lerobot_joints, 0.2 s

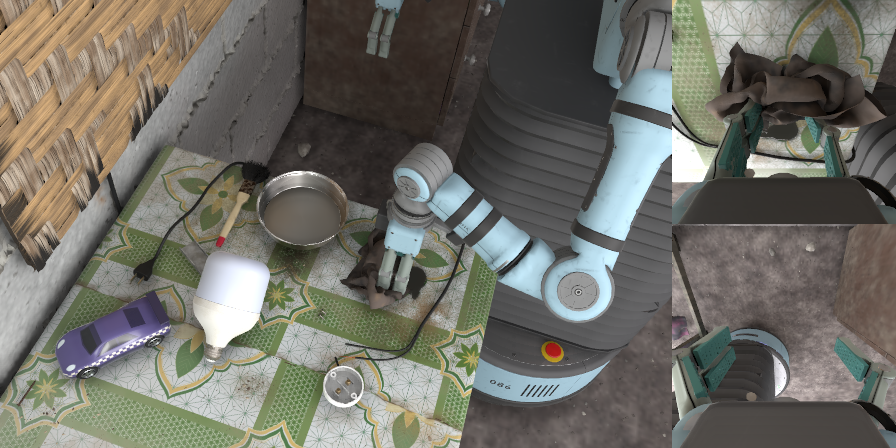R joints 31 0 74 0 -106 0, 454 -213 -11, 0 0 -100, 0 -100 0, 120. L joints -5 43 119 45 -107 20, 276 348 20, 0 0 -100, 0 -100 0, 57. Torso joints 169. Camera 244 949 949, 13 -56 -82, -95 -32 7
{"right_j1.pos": 31.5, "right_j2.pos": 0.1, "right_j3.pos": 74.1, "right_j4.pos": 0.0, "right_j5.pos": -105.5, "right_j6.pos": 0.0, "right_grip.pos": 100, "left_j1.pos": -4.7, "left_j2.pos": 42.6, "left_j3.pos": 119.2, "left_j4.pos": 44.6, "left_j5.pos": -106.6, "left_j6.pos": 20.2, "left_grip.pos": 47, "t1.pos": 169.0}

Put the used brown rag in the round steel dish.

{"right_j1.pos": 31.6, "right_j2.pos": 0.0, "right_j3.pos": 73.9, "right_j4.pos": 0.0, "right_j5.pos": -105.5, "right_j6.pos": 0.0, "right_grip.pos": 100, "left_j1.pos": -3.4, "left_j2.pos": 36.1, "left_j3.pos": 120.9, "left_j4.pos": 39.7, "left_j5.pos": -110.8, "left_j6.pos": 19.1, "left_grip.pos": 46, "t1.pos": 168.8}
